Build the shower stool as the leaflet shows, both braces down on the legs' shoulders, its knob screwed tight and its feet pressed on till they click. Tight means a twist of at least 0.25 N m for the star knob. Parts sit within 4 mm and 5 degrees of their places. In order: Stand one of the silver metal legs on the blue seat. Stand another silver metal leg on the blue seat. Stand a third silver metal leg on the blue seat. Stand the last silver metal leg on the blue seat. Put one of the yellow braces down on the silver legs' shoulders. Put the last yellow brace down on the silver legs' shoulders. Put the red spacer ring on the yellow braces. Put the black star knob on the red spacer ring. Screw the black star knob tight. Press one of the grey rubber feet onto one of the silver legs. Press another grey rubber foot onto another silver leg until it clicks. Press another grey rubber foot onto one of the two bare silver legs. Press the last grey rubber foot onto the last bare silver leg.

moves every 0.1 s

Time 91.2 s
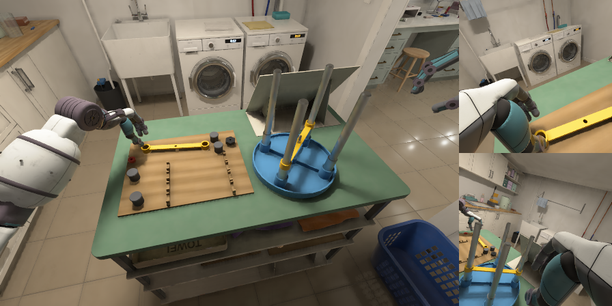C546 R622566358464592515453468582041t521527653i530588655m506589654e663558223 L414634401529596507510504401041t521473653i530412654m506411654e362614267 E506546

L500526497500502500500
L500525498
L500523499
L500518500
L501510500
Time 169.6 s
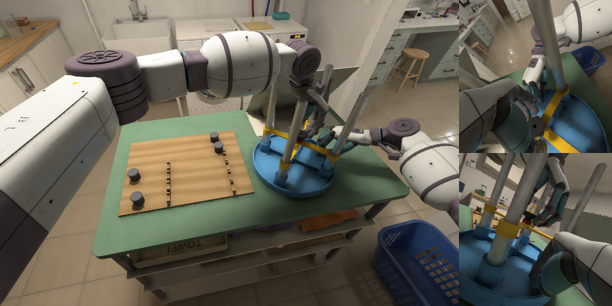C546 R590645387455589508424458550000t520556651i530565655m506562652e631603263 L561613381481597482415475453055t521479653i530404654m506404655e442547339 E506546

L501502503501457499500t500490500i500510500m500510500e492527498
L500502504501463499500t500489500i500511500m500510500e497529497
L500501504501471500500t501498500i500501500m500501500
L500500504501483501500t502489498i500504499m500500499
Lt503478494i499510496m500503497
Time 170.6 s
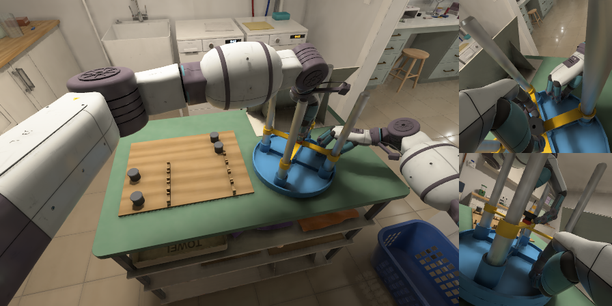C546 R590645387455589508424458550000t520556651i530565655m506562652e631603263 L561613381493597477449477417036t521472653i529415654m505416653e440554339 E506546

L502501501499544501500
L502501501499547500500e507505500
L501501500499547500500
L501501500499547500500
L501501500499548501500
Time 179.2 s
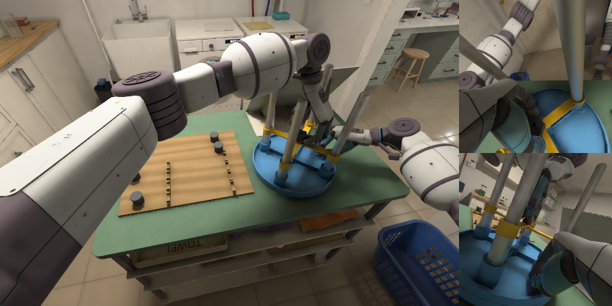C546 R590645386455589508424458550000t520556651i530565655m506562652e631603263 L560612381480597515428475565048t520476653i530407655m505408654e460556337 E506546

hold
Li500498500m500497501
Li500501500
Li500502500
hold
L501501502499498500500
L501502502499481500500
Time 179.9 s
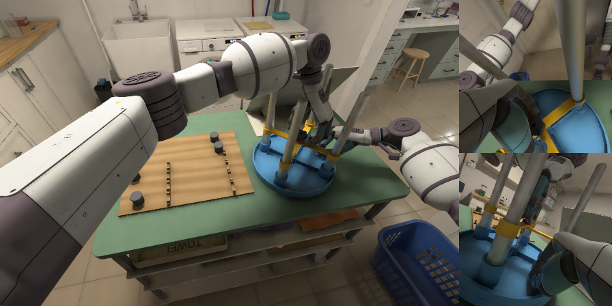C546 R590645386455589508424458550000t520556651i530565655m506562652e631603263 L560612381479597514428475565057t521480653i530404654m505403655e460556337 E506546

L502503503500461500500
L501503504499451500500e468501503
L502501505498450500500e470497502
L502501505497451499500e473496502
L501503504498452499500
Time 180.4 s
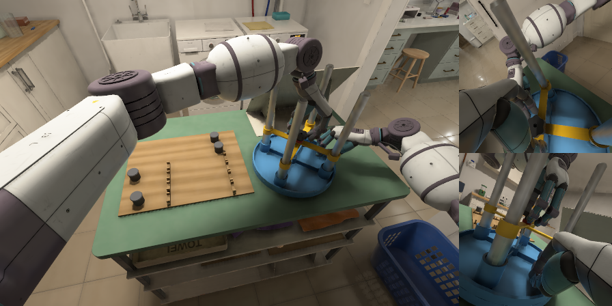C546 R590645386455589508424458550000t520556651i530565655m506562652e631603263 L560612381475597493403475496057t521480653i530404654m505403655e448556338 E506546

L500502504500453499500m501501500
L500502504501454499500t500496500i500504500m501505500e483508499
L500502504501453499500t500492500i500507500m500508500e489510499
L500503503501456500500t500490500i500510500m500510500e494505499
L500501503501464500500t500489500i500511500m500506500
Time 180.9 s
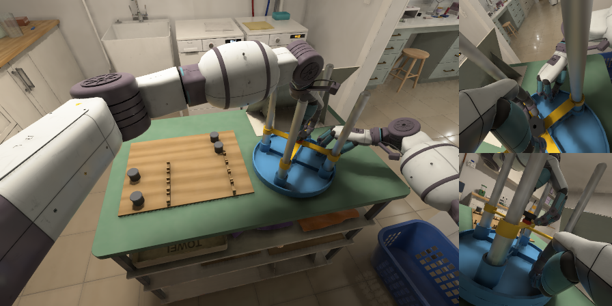C546 R590645386455589508424458550000t520556651i530565655m506562652e631603262 L561612381489597477437476426043t521474653i530410654m506411655e440558338 E506546

L501501503501476500500t500502500i500504500m500506500
L501502503500488500500t502499500i500501500m500501500
Lt503487497i500506498m500504498
Lt503475494i499513496m500506497
Lt504470492i499516496m500508497
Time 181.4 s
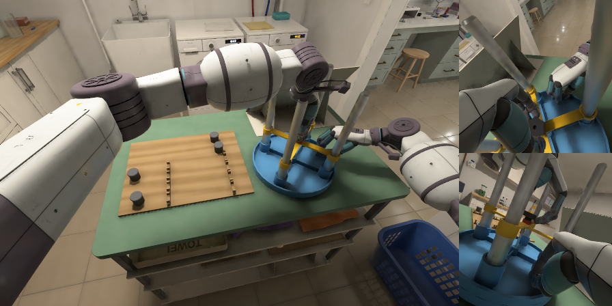C546 R590645386455589508424458550000t520556651i530565655m506562652e631603263 L561612381495597476454476414038t520473653i530415654m506415654e440558338 E506546

L501502502500505500500e499492501
L502502501500521501500t504471493i500516496m501509498e497490501
L502502501500537501500
L502503500499546500500i500517495m501509497
R500513500 L502503500499547500500e509506499
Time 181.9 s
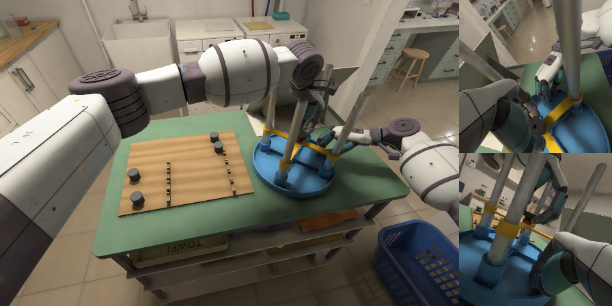C546 R590645386455589508424458550000t520556651i530565655m506562652e631603263 L561612381486597480428476435036t521472653i530415654m506416655e441556338 E506546

L501503500499547500500
R500512500 L501502499499546500500
L500503499500547500500
L499503499502549501500e525500499
L498503499502551501500
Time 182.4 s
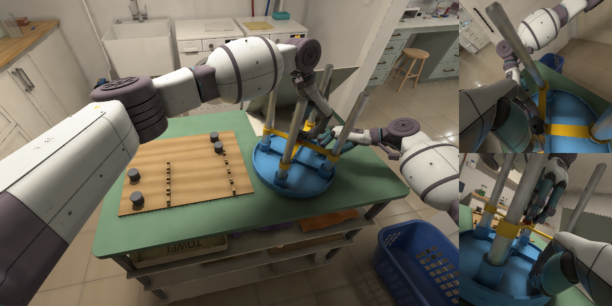C546 R590645386455589508424458550000t520556651i530565655m506562652e631603263 L560612381476597501405476518036t522471653i530414654m506415655e450559337 E506546

L497503500501551501500t501473492i499519495
L498503501500540501500
L498503502499521501500
hold
hold
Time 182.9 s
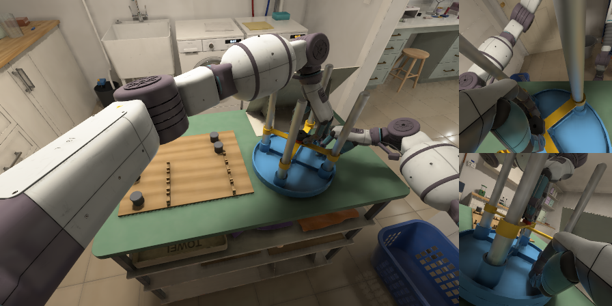C546 R590645387455589508424457550000t520556651i530565655m506562652e631603263 L560612380481597514428477566036t521470653i530413654m506415655e460558337 E506546

hold
L500502502500500500500
hold
L500502502
hold
L501502502500500500500
hold
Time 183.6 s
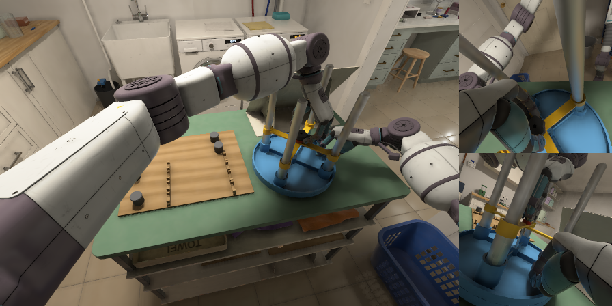C546 R590645386455589508424458550000t520556651i530565655m506562652e631603263 L560612380481597513428477566036t521471653i530414654m506415655e460559336 E506546

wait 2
L500502502t500481496i500514497m500507498
L499502502500500501500t500495499i500504499m500502499
L499502503501499502500t500501500i500499500m500499500
L499503503
Lt500501500
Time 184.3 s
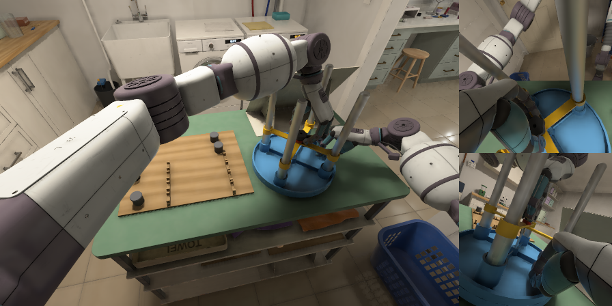C546 R590645387455589508424457550000t520556651i530565655m506562652e631603263 L560612381480597514428475565040t521472653i530411655m506413655e460558337 E506546

Lt500501500i499500500m501500500
Lt500503500i500498500m500497500
Lt500507500i500493500m500492500
Lt501507500i500490500m500489499
Lm500493499
Li500499500m500498500
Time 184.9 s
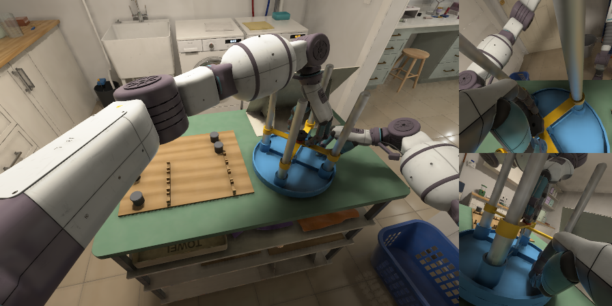C546 R590645386455589508424458550000t520556651i530565655m506562652e631603263 L560612381480597514428475565057t521479653i529401655m506402654e460558336 E506546

Lt500501500m500501500
hold
Lm500501500
L501501502500496500500i500501500
L502501502500478500500
L502502503500459500500e472502503
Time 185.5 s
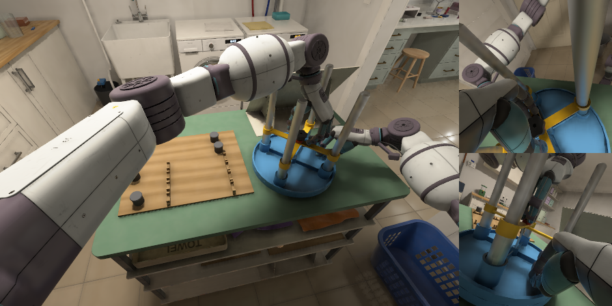C546 R590645386455589508424458550000t520556651i530565655m506562652e631603263 L560612381478597512421475556056t521480653i529403655m506403654e458559337 E506546

L501503504498450500500
L501502505497449500500
L502502505497451499500
L502502504499453499500e474497501
L501502503500454499500t500499500i500502500m500501500e478502500
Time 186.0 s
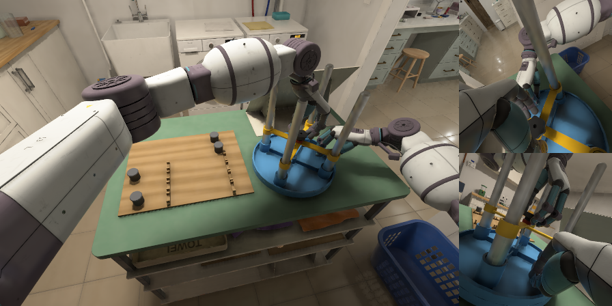C546 R590645386455589508424458550000t520556651i530565655m506562652e631603262 L560612381478597486408475469056t521480653i529404655m506404654e445559338 E506546

L500502504501453499500t500495500i500505500m500505500e484510498
L499503504501453499500t500492500i500508500m500508500
L500501504501457500500t500490500i500510500m500510500
L500501503501467500500t500490500i500505500m500505500
L501502503501478500500t500502500i500506500m500505500
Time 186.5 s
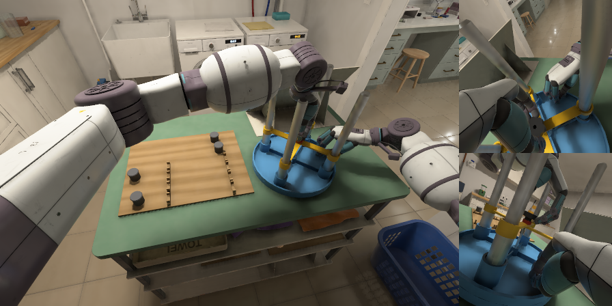C546 R590645386455589508424458550000t520556651i530565655m506562652e631603263 L561612381494597476450476417040t520473654i529413655m506413655e441561337 E506546

Lt501497499i500504499m500501499
Lt503486497i500510498m500504499
Lt503474494i500514496m500506498
Lt504471492i500516495m500508497
L501502502500508500500t504470492i500518495m500508497e500494502
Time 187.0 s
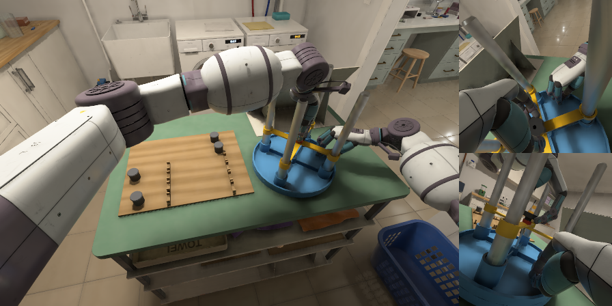C546 R590645387455589508424458550000t520556651i530565655m506562652e631603263 L561613381495597476454477414036t521472653i530416654m506416654e441562337 E506546

L502502501499526501500e498490502
L502502500499542501500m501508498e499482503
L502502500499547500500t502472493e503486502
L501502500499547500500
L501502499499547500500
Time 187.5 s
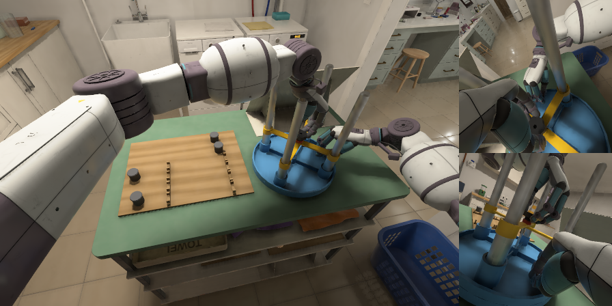C546 R590645386455589508424458550000t520556651i530565655m506562652e631603263 L561612381481597485412476459035t522471653i531415655m506416654e442556338 E506546

L500503499499547500500e522505500
L499503499500548500500
L498503499502550500500t500474493
L498503499502552501500
L497503500500551501500t497476493e534495498
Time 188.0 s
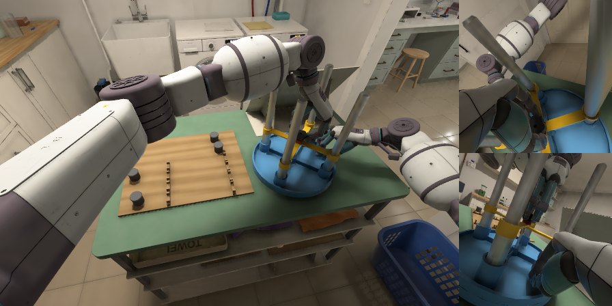C546 R590645386455589508424458550000t520556651i530565655m506562652e631603263 L560612381478597510415476547035t526470653i530414655m506416654e453559337 E506546

L498503501499536502500
L498503501499516502500
L500501502500495500500t493475493m501507498
hold
Lt492475493
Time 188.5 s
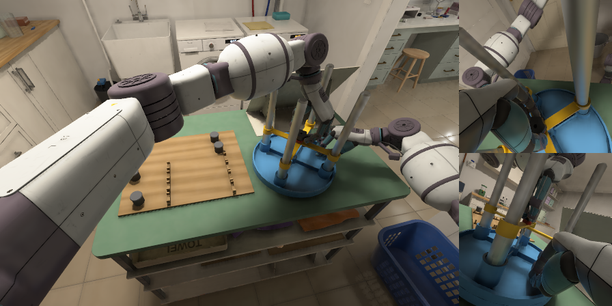C546 R590645386455589508424458550000t520556651i530565655m506562652e632603262 L561612380481597513422477558035t525470653i530414655m506416655e458558337 E506546

hold
L500502502
R501508501 Lt495484496i499513497m501505498
R504497502 Lt499496499i500503499m500501499
R510482501t505527487i499476489m500492497 Lt500501500i500499500m500499500
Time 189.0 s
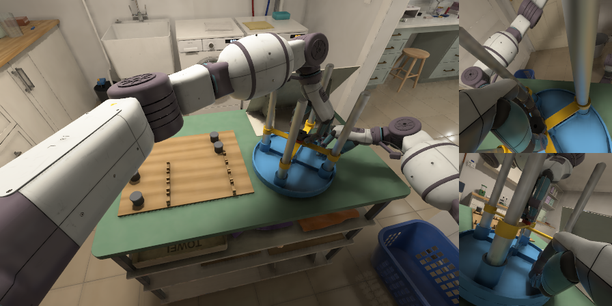C546 R590644386455589507424458550000t520556651i530565655m506562652e631602262 L560612380480597513422477558036t526471653i530413655m506415654e458557337 E506546

R516462497499503500500t504512494i500490495m500502499
R520449489498506499500t502487501i500513501m500518502e526478482 Lt499501500m500499500
R522445482497508499500t502475502i500524501m499526503e532474473 L499501501i500500499m500499500
R523445478497509499500t501472503i500519500m500520502e533472468 L500496501t499503500i500497500m500496500
R523447477497510500500i500512499m500511500e531472466 L500483501t497507500i500494500m500491500
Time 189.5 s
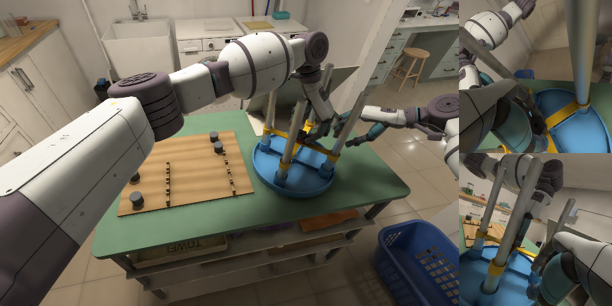C546 R601617379458591509430462561033t522532653i530586655m506585655e644591252 L560611380480597513423476559043t526474653i531409655m505412654e458557336 E506546

R523446477497510500500e529470467 L500465500t496508500i499491500m500489500
R523445477497510500500t500498500e526468469 L500449500i499495500m500493500
R523445476497510499500e524467469 L500439499t498502500m500498500
R523445477498510499500e522465470 L501432500i500501500
R522448477497510500500e519465471 L501432500t499500500
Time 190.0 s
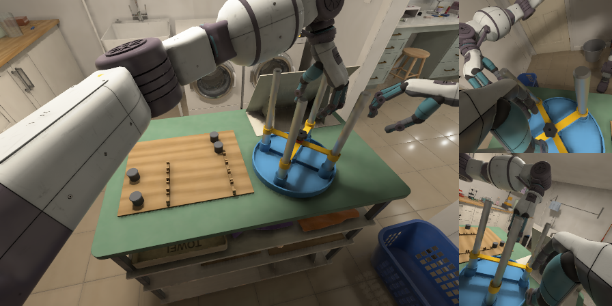C546 R613589367462592513443466574040t522528653i530588654m506588654e657574235 L560581380480597513423476559057t522480653i530403655m505403655e459543338 E506546

R522449479497510500500 L501431501
R520452481497509500500 L496439500499497499500t499497500i500503500m500503500
R516462484498507499500 L483468497497490498500t500496500m500502500e477488502
R511473489499505499500 L469498496495482496500t500499500i500501500m500501500e452509506
R504486496499502500500 L460523495494478495500t500499500i500502500m500501500e434527504
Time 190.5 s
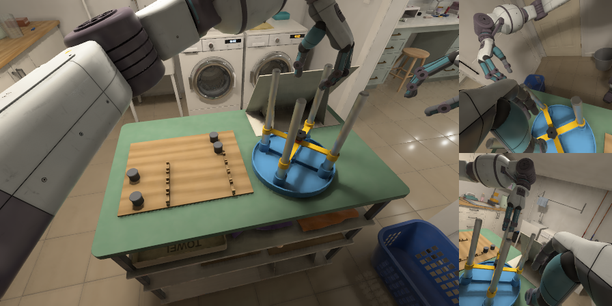C546 R622569359465592515453469583040t522528653i530588654m506588654e663560225 L552563379482598506413482546052t521478653i530406655m505405655e451533339 E506546

R500497500 L457536495493476494500i500501500e429536500
L457540494493476494500e429537495
L458540494493475494500e430537489
L459539494493475494500e433535485
L458539497493476493500e437532481
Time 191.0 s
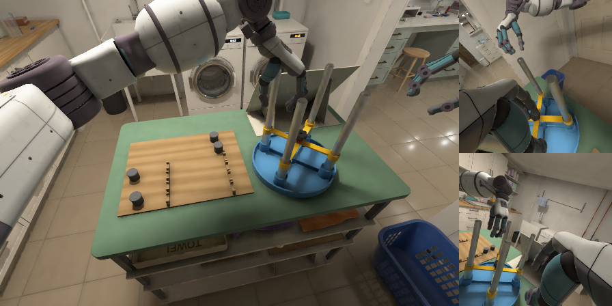C546 R622568359464592514453469583040t522528653i530588654m506588654e663560224 L532582376493599489400494506051t521478653i530407655m505406654e416550336 E506546

L458540502493476493500
L458539508494476494500
L459540512494476494500
L461539516494476494500
L461539520494476494500e462519476
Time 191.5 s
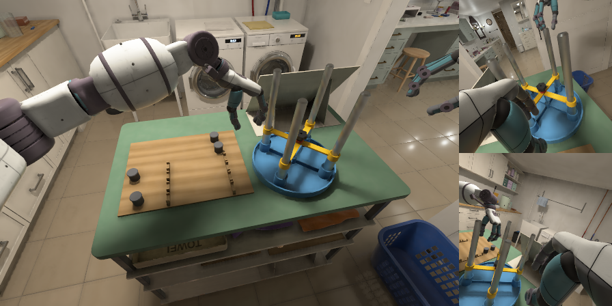C546 R622569359464592514453469583040t522528653i530588654m506588654e663560224 L512602381511597479407503464051t521478653i530407655m505406654e390564324 E506546

R500500500 L461538524494476494500
L461538526494476494500
L462538527494476494500
L463538526495477495500
L466535523495479495500e482511483
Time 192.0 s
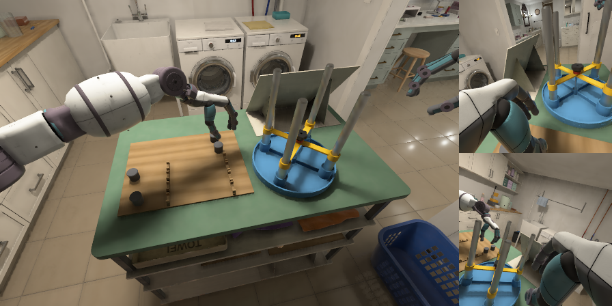C546 R622569359464592514453469583040t522528653i530588654m506588654e663560224 L494621395530592476430505429051t521478653i530407655m505406654e376573313 E506546

L474528518496483496500
L481519514498488498500
L491510507499494499500
hold
hold
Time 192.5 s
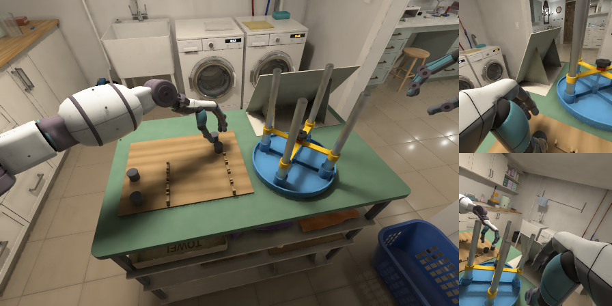C546 R622569359464592514453469583040t522528653i530588654m506588654e663560224 L487627400537590478441504419051t521478653i530407655m505406654e372576309 E506546

hold
hold
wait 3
L500511498501499500500
L500522496
L500530496
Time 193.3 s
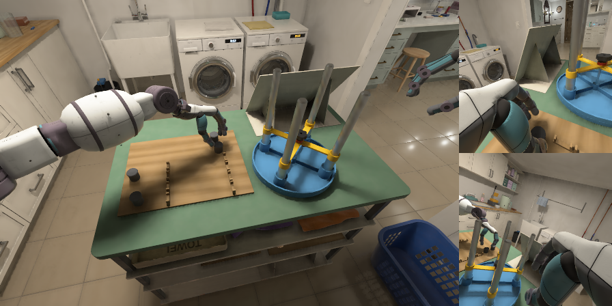C546 R622569359464592514453469583040t522528653i530588654m506588654e663560224 L487633399537591479442505419051t521478653i530407655m505406654e371578308 E506546

L500528498
L500527499
L500523500e502507498
L500513500
L500505500
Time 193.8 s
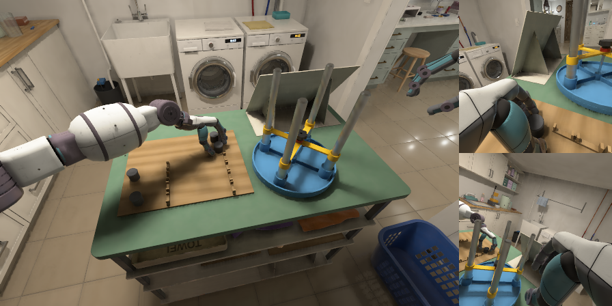C546 R622568359464592514453469583040t522528653i530588654m506588654e663560224 L487643398537591479442505419051t521478653i530407655m505406654e373582307 E506546

hold
Lt500498500i500503500m500502500
Lt500495500i500506500m500505500
Lt500492500i500509500m500508500
Lt500490500i500510500m500510500
Lt500489500i500506500m500511500
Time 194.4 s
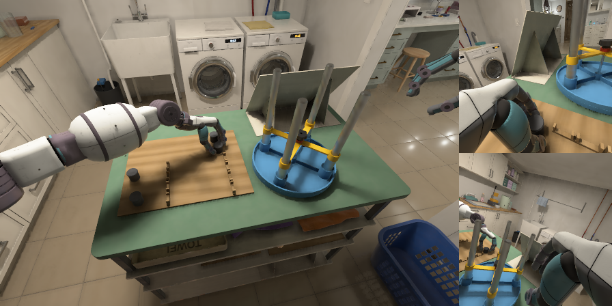C546 R622568359464592514453469583040t522528653i530588654m506588654e663560224 L487644399537591479442505419035t522470653i530416655m506415655e373582307 E506546

Lt500491500i500506500m500505500
Lt500502500i500502500m500505500
L500497500t500492498i500508498m500502499
L500492500t501482494i500514495m501505497
L500483500t503472491i500518494m501507497
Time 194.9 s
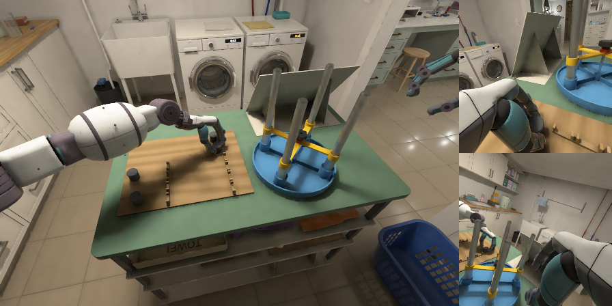C546 R622569359464592514453469583040t522528653i530588654m506588654e663560224 L487642398537591479442505419027t521467653i530419655m506421654e373582307 E506546

L500477500
L500476500m500508497
L500480500
L500489500
hold
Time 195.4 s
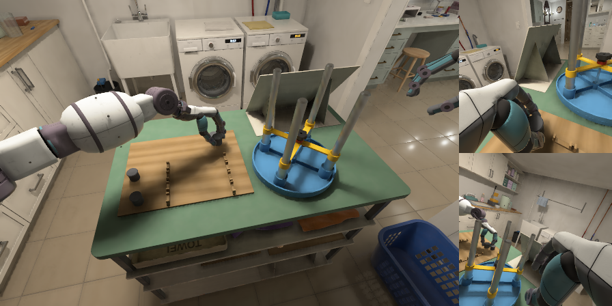C546 R622568359464592514453469583040t522528653i530588654m506588654e663560224 L487632399537591479442505419025t521466653i531420654m506421654e371578308 E506546

hold
hold
L503488501
L508475503e502488507
L521463508501501500500e512483516
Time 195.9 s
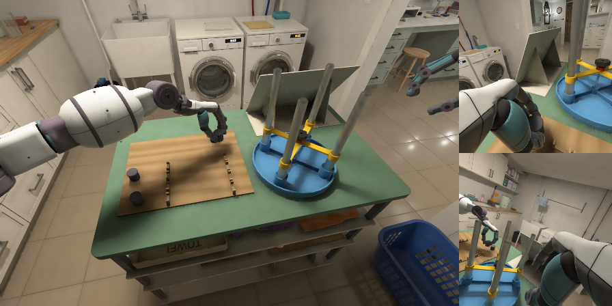C546 R622568359464592514453469583040t522528653i530588654m506588654e663560224 L489626399537591479442505419025t521466653i531420654m506421654e372576309 E506546

L533460512501503501500
L543457515501504502500
L545456517501504502500
L546455517501504502500
L545454516502504502500e540476528
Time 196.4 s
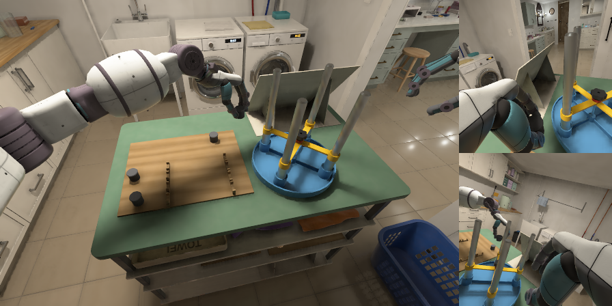C546 R622569359464592514453469583040t522528653i530588654m506588654e663560224 L511604407533592478436504423025t521465653i531420654m506421654e388568322 E506546

L545455516502504501500e542474526
L545454516502503501500
L546455516501503501500
L546455516501504502500
L546455514502504502500
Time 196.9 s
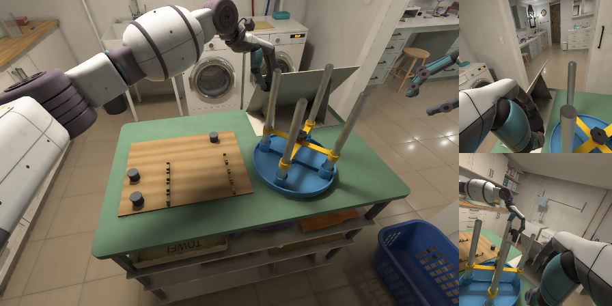C546 R622569359464592514453469583040t522528653i530588654m506588654e663560224 L534581414529593477431504428025t522465653i531420654m506421654e412555334 E506546

L548455511502504502500e551468514
L549457506502504501500e551468511
L550457501502504501500e551469508
L551461493502504502500e548472504
L552466485502504502500e545475502
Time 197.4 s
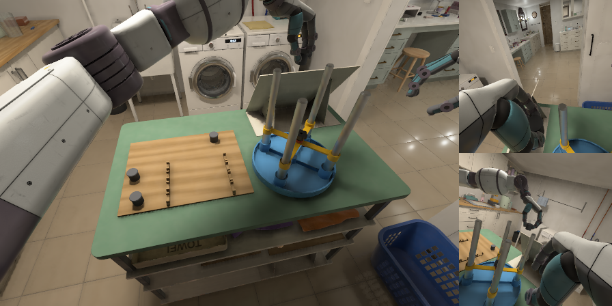C546 R622569359464592514453469583040t522528653i530588654m506588654e663560224 L560560414524594477425503434025t522465653i531420654m505421654e439539339 E506546

L550471479502504502500e538479499
L544477476502504501500e531483499
L531493481502503501500
L518506489
L507510496500501500500
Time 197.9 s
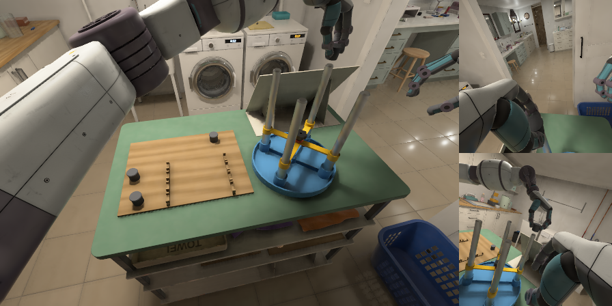C546 R622569359464592514453469583040t522528653i530588654m506588654e663560224 L576555405521595479422503438025t522465653i531420654m505421654e453533338 E506546

hold
hold
hold
hold
hold
